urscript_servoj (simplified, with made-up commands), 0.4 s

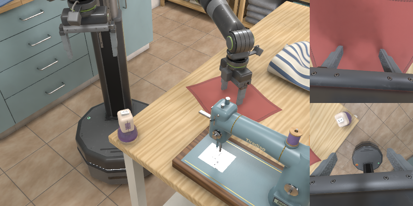R joints 59 -20 60 -5 -116 27, 598 51 278, 0 0 -100, 0 -100 0, 110. L joints 22 32 58 31 -83 101, 511 479 23, 0 0 -100, 93 38 -1, 79. Torso joints 932. Camera 1345 202 752, -74 1 -67, 5 100 -4
right: servoj([1.0227, -0.3493, 1.0420, -0.0902, -2.0170, 0.4660])
right: rq_move(0)
left: servoj([0.3771, 0.5534, 1.0104, 0.5337, -1.4552, 1.7624])
left: rq_move(72)
set_torso([0.932])

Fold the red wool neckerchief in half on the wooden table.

right: servoj([1.0266, -0.3487, 1.0335, -0.0877, -2.0129, 0.4681])
left: servoj([0.3934, 0.5378, 0.9391, 0.5213, -1.4040, 1.7383])
